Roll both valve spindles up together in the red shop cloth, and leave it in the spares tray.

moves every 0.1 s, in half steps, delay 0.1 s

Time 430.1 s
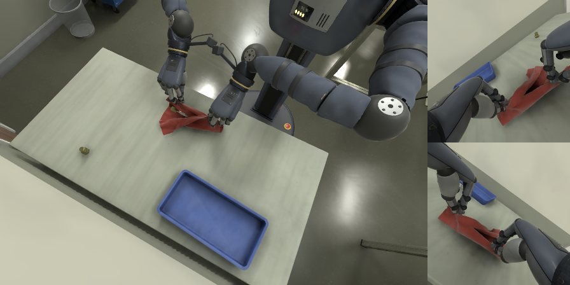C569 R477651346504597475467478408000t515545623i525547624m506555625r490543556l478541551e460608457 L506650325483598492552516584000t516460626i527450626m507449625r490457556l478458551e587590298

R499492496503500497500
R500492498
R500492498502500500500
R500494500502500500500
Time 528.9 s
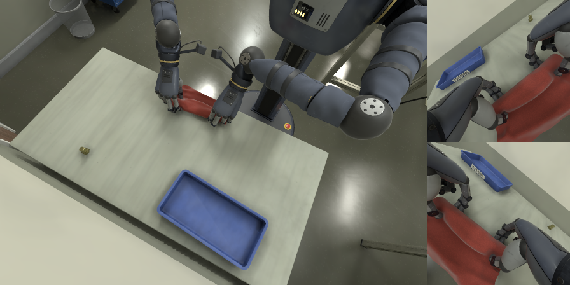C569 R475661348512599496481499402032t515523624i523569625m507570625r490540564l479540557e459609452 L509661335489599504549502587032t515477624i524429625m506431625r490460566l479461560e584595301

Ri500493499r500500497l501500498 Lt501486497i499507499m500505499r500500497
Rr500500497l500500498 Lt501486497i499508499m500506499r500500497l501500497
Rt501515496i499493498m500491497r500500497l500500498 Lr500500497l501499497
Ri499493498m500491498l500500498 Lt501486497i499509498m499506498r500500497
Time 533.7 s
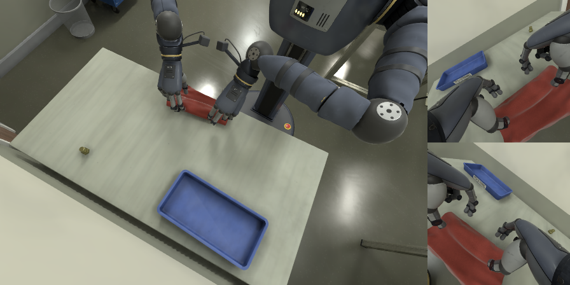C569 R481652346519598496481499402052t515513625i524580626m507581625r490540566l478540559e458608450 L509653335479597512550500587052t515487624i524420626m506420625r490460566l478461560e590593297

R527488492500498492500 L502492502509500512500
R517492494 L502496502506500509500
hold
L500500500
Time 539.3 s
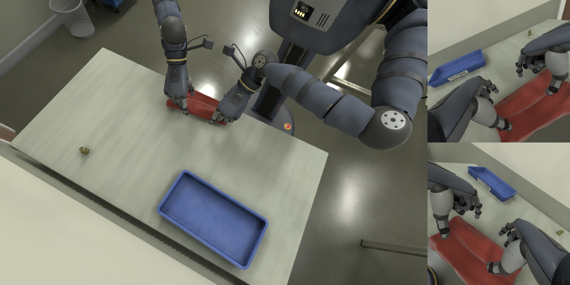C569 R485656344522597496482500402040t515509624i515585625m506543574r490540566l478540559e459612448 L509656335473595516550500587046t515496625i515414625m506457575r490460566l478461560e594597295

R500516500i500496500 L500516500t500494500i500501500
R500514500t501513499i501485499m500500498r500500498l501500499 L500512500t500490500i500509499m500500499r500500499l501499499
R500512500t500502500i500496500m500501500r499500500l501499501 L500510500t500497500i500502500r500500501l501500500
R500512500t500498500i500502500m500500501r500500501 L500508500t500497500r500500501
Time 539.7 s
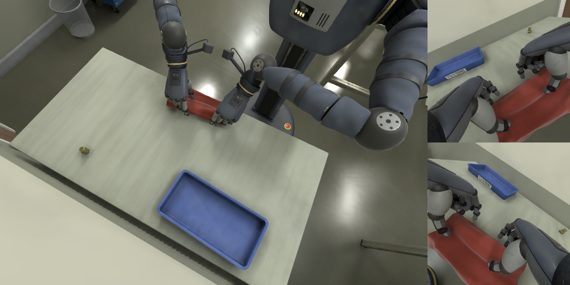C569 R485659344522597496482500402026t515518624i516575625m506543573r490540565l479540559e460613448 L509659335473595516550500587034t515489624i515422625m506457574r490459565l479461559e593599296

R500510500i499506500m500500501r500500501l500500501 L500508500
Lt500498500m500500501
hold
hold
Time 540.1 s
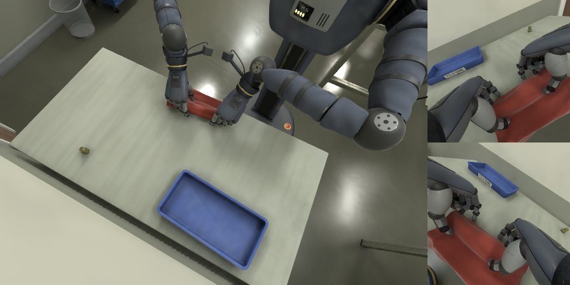C569 R485661344522597496482500402034t515513624i515580625m506544574r490540566l479539560e460613448 L509661335473595516550500587033t515487624i515420625m506457575r490460566l479461560e593600296

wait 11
R502502500 L500504500
R502506500 L500506500
R500508502 L500508500
R500506502 L500506500
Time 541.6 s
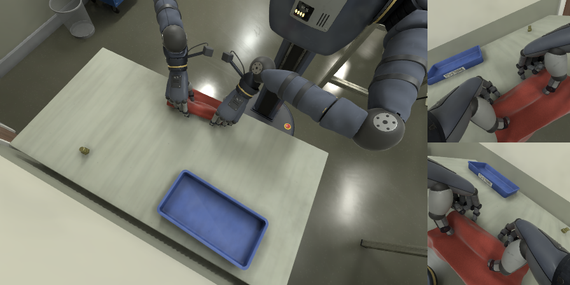C569 R485662344522597496482500402033t515513624i515580625m506544574r490540566l479539560e460614448 L509662335473595516550500587033t515487624i515420625m506457575r490460566l479461560e593600296

hold
R500506500
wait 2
Rt500506500i500496500 Lt500496500i500504500
Ri500495500 Li500505500
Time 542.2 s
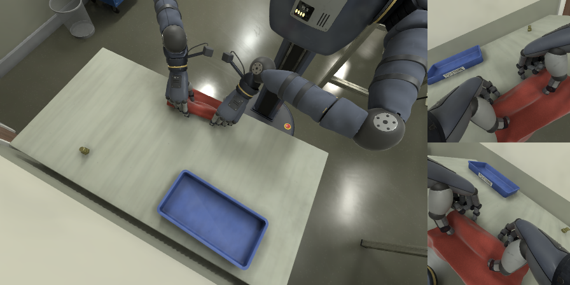C569 R485662345522597496482500402033t515514624i515580625m506544574r490540566l479539560e460614448 L509662335473595516550499587033t515486624i515420625m506457575r490460566l479461560e594600296

Lt500495500i500505500
Ri500496500 Li500505500
Rt500505500i500496500 Lt500496500i500505500
Ri500496500 Lt500495500i500505500
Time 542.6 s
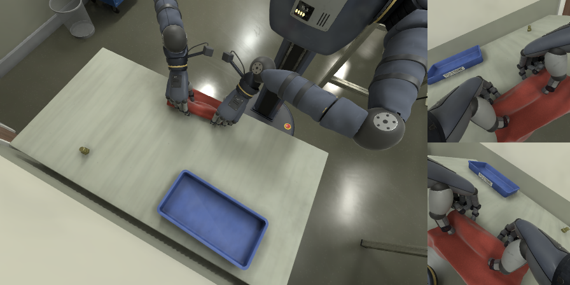C569 R485662345522597496482500402029t515515625i515574625m506543574r490540566l479539560e460614448 L509662336473595516550500587028t515484624i515426625m506457575r490460566l479461560e593600296

Ri500496500 Li500505500
Rt500506500i500496500 Lt500495500i500505500
Ri500496500 L499506496t499495500i499505500
Ri500496500 Lt499495500i499505500
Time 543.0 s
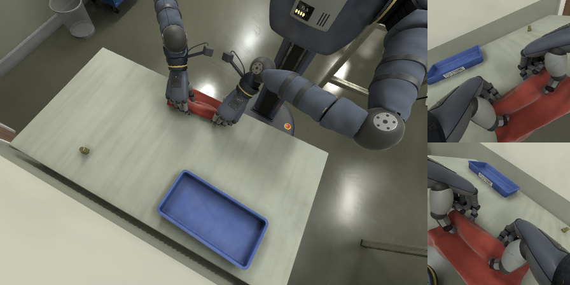C569 R485661345522597497482501402025t516516625i515570625m506543574r490540566l479539560e460614448 L509662336473595516550500587022t516481625i515431626m506457575r490460566l479461560e594600296

Rt499507499i500496500 Lt499494500i500506500
Ri500495500 Lt499494500i500507500
Rt499506500i500495500 Lt500493499i501508499
Rt499505500i500494500 Lt499492499i501509499
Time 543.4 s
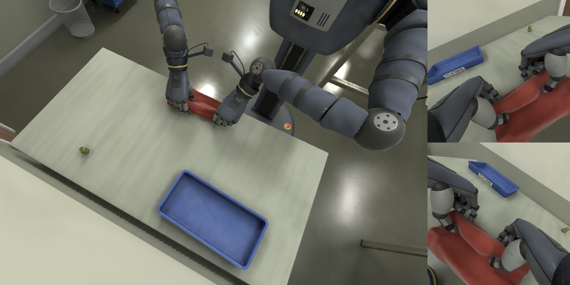C569 R485661345522597496482500402021t515520624i515568626m506543574r490540566l479539560e460614448 L509661335473595516550500587019t516479625i515433627m506457575r490460566l479461560e594600296

Rt500501500i501493500 Lt500491498i502511497m500500499r500500499
Rt500508499i501491498 Lt501482496i503519494m500500497r500500497l500500498
Rt501519496i503482495m500500497r500500497l500500498 Lt501473493i504527490l500500497
Rt501528493i504475491l501500497 Lt501472492i504527490m500500497r500500497
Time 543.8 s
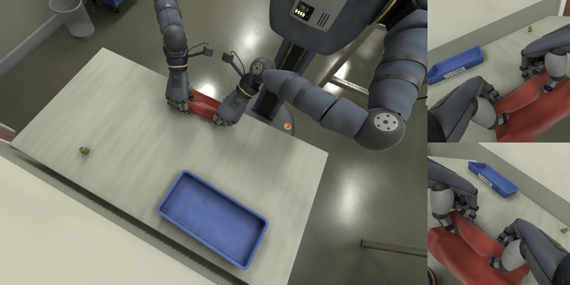C569 R485661344522597496482500402021t516518625i515566626m506543574r490540566l479539560e460614448 L509662335473595515550500587018t516479625i516435626m506456573r490460564l479461559e594600296

Rt501529492i504474490m500500497r500500497 L500506500m500500497r500500497l501500497
Rm500500497r500500497l501501497 Lm500500497
Rt502527493m500500497r500500497 Lm500500497r500500497l501499498
Rm500500497r500500497l500500498 Lm500500497r499500497l500500498
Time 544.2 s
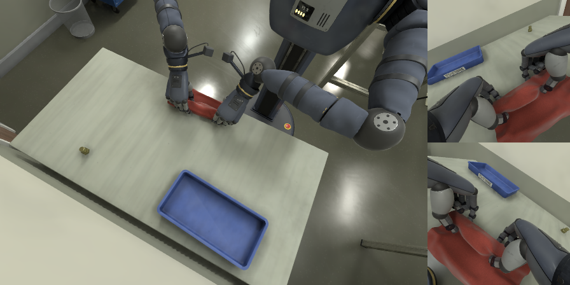C569 R485661344522597496482500402019t516520625i515565626m506544570r490540562l479540556e460614449 L509662335473595515550500587017t516478625i515436626m506456569r491460561l480461555e594600296

Rm500500497r500500497l500500498 Lm500500497l500500498
Rm500500497l500500498 Lm500500497r500499497l500500498
Rm500500497r500501497l500501498 Lm500500497r500499498l500499498
Rm500500497l500501498
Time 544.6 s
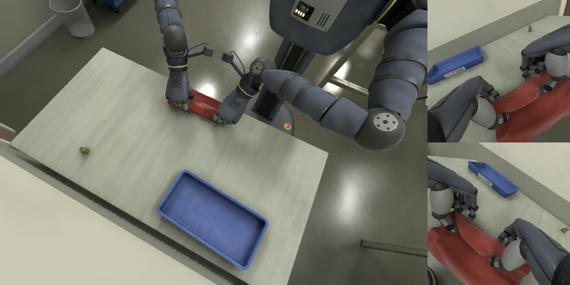C569 R485661344522597496482500402019t516520625i515565626m507544566r490540559l479540553e460614448 L509662335473595515550500587017t516478625i515436626m506456565r490459558l479461553e593600296

Rm500501498 Lm500499498r500499499l500499499
Rm500501498r499501499l500501499 Ll500499499
Lr500499499
Rr500502499 Lr499499499l500499500
Lr499499499l500499500
hold
Lr500499500
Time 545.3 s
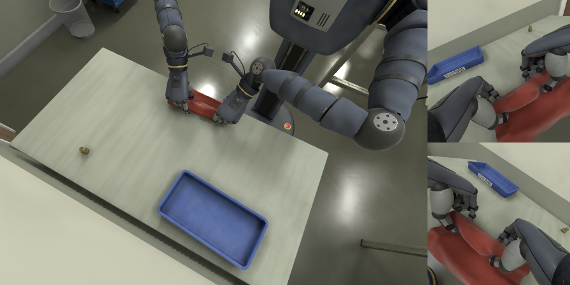C569 R485661344522597496482500402020t516520625i515565626m507545563r490543556l478542551e460614448 L509662335473595515550500587018t516478625i516435626m506455563r490457556l478458551e593600296

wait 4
L500502500
L500500500
L500496498
L500494500
L500492500
Ri503482493 L500492500
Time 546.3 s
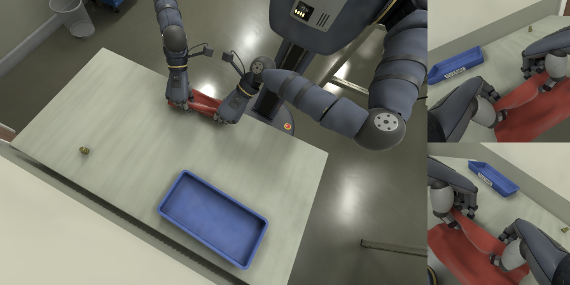C569 R485662345522597496482500402009t517527624i516557623m507545562r490543556l478542551e460614449 L509660335473595515550500587005t516470623i517445624m506455563r490457556l478458551e593599296

Rt500521494 L500496498t500485496i502514495
L498494498t500491498i501509497m500500501
Rt500522493 Lt499495499i500505499m500500502r500501502l501501502
Rt500523493i503483493 Lt500494499i501506499m500501503r500501503
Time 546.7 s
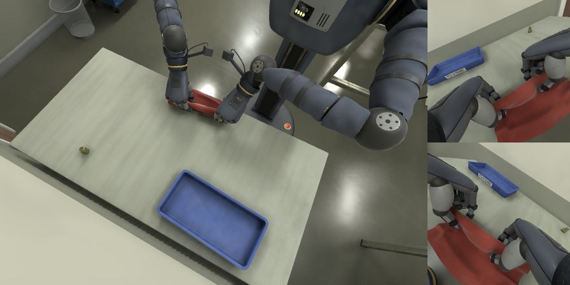C569 R485661345522597496482500402009t517526624i516556623m507545562r490543556l478542551e460613449 L509660335473595516550500587004t516469624i516444624m506455564r490457557l478458551e594599296

L500498500t500492498i501508498m500501503r500501503l501501502
Lt501490498i502510497
Ri503482493 Lt501489497i502512496m500499500r500500499
Lm500499498r500499498l500499499
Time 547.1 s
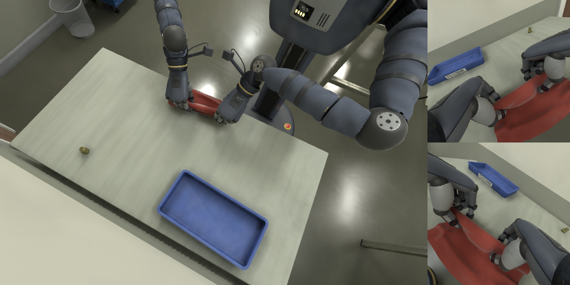C569 R485661344522597496482500402009t517526624i516556624m507545562r490543556l478542551e460613449 L509660335473595516550500587003t515468624i516444625m506456566r490458559l479459553e594599296

Rt500524493 Lt501487497i502514495l500499498
Lt501491498i502511496m500500498r500499498
Rt500524492i503481492
Lt501490497
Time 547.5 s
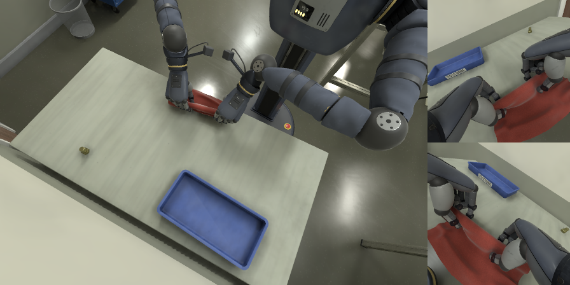C569 R485661345522597496482500402009t517527624i517557624m507545562r490543556l478542551e460613449 L510659335473595516550500587003t516468624i517444626m506455564r490457557l478458552e594599296

Lt500490497m500500499
Ri502479491
Li501511496
Ll500500499
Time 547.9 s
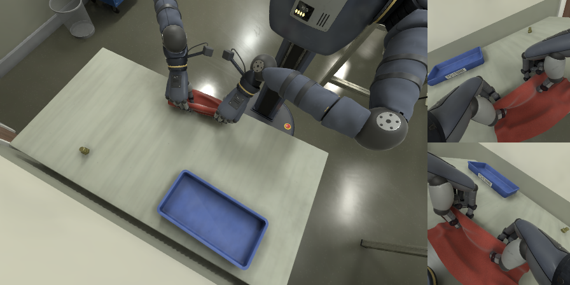C569 R485661345522597496482500402008t518528624i516557625m507545562r490543556l478542551e460614449 L509659335473595516550500587003t516468624i516445625m506455563r490457557l478458551e594599296

Rt500523493
hold
hold
hold
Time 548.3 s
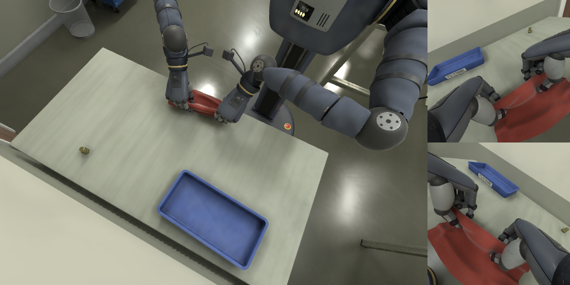C569 R485661345522597496482500402007t518529624i516557625m507545562r490543556l478542551e460613449 L509659335473595516550500587003t516468624i516445625m506455563r490457556l478459551e594599296

Lr500500499
hold
hold
hold
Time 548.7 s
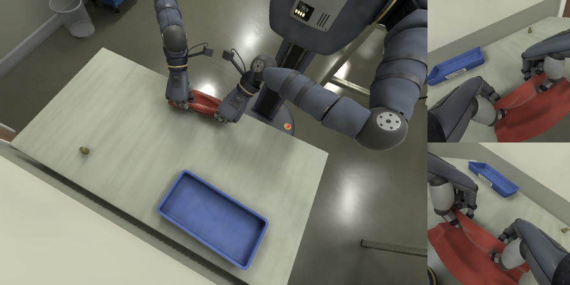C569 R485661345522597496482500402007t518529624i516558625m507545562r490543556l478542551e460613449 L509659335473595516550500587003t516468624i516444626m506455563r490457556l478459550e594599296

hold
hold
hold
hold
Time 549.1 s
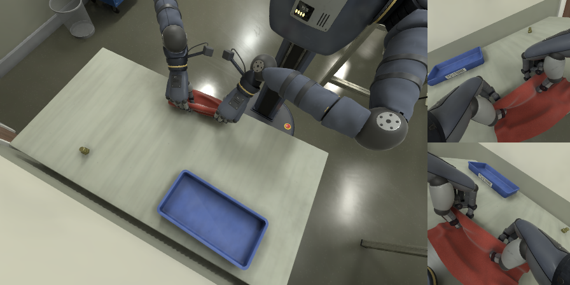C569 R485661345522597496482500402007t518529624i516558625m507545562r490543556l478542551e460613449 L509659335473595516550500587003t516468624i516445625m506455563r490457556l478459550e594599296

hold
hold
hold
hold
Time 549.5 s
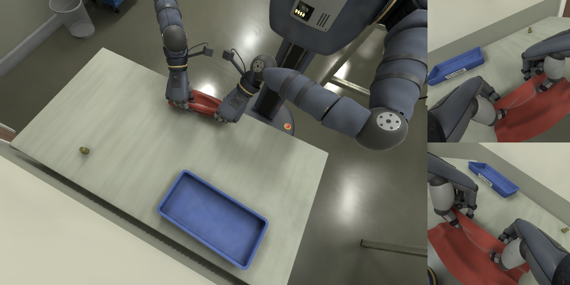C569 R485661345522597496482500402007t518529624i516558625m507545562r490543556l478542551e460613449 L509659335473595516550500587003t516468624i516444626m506455563r490457556l478459550e594599296

hold
hold
hold
hold
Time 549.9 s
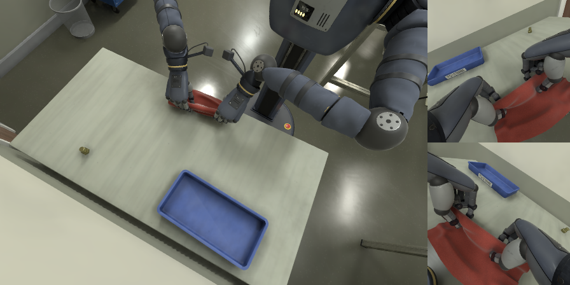C569 R485661345522597496482500402007t518529624i516558625m507545562r490543556l478542551e460613449 L509659335473595516550500587003t516468624i516445625m506455563r490457556l478459550e594599296

hold
hold
hold
hold
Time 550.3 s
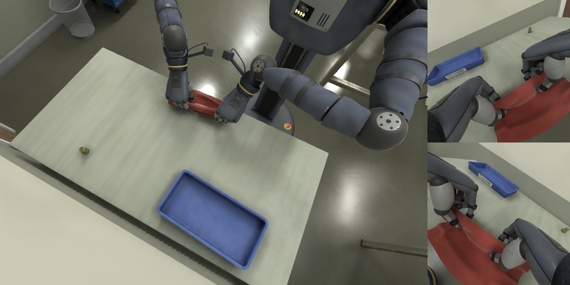C569 R485661345522597496482500402007t518529624i516558625m507545562r490543556l478542551e460613449 L509659335473595516550500587003t516468624i516445625m506455563r490457556l478459550e594599296

hold
hold
hold
hold
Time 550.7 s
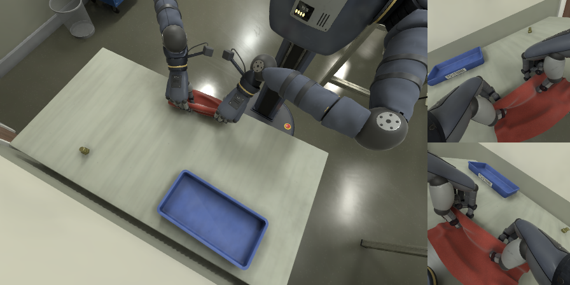C569 R485661345522597496482500402007t519529624i516558625m507545562r490543556l478542551e460614449 L509659335473595516550500587002t515468624i516445625m506455563r490457556l478459550e594599296

hold
hold
hold
hold
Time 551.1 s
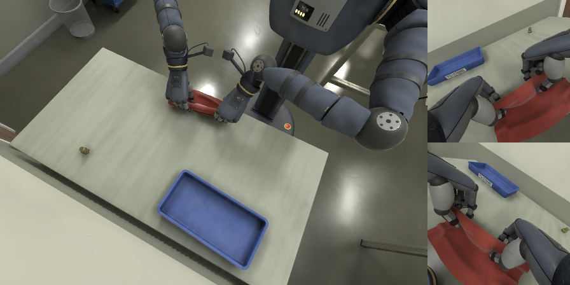C569 R485661345522597496482500402007t519529624i516558625m507545562r490543556l478542551e460614449 L509659335473595516550500587002t515468624i516445625m506455563r490457556l478459550e594599296

hold
hold
hold
hold
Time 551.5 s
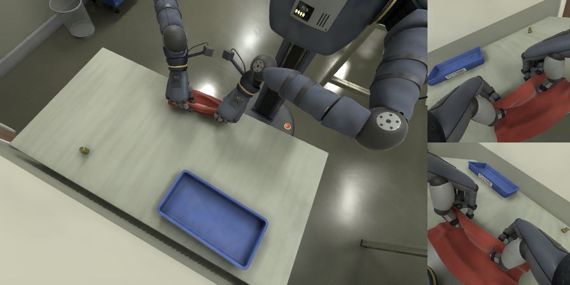C569 R485661345522597496482500402007t519529624i516558625m507545562r490543556l478542551e460614449 L509659335473595516550500587002t515467624i516446625m506455563r490457556l478459550e594599296

Lt500493498i501508497
Lt500494499i501507498m500500501r500500501l501500502
Lm500500502r500501502
Lm500500503r500501502l501501502
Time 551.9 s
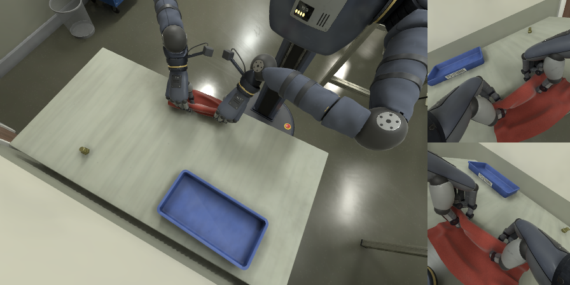C569 R485662345522597496482500402007t519529624i516558625m507545562r490543556l478542551e460614449 L509659335473595516550500587001t515467624i516446625m506456564r490457557l479459552e594599296

Lt500493498i501508497r500501502
Ll500500501
Ll500500501
Li501508498
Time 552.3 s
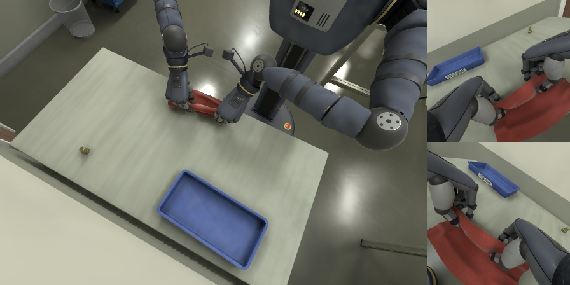C569 R485662345522597496482500402007t519529624i516558625m507545562r490543556l478542551e460614449 L509659335473595516550500587001t515467624i516446625m506455566r490458559l479459553e594599296

R500504500t499521493i504480492m500500501
R500502498t498511497i502492497m500498503r499500503l500499501
Rt496499500i497506500m500499506r500498508l501498506 Lt500492498m500500501
R500500498t496493500i496512500m500498508r500498506l501498507 Lr500500501l500500501
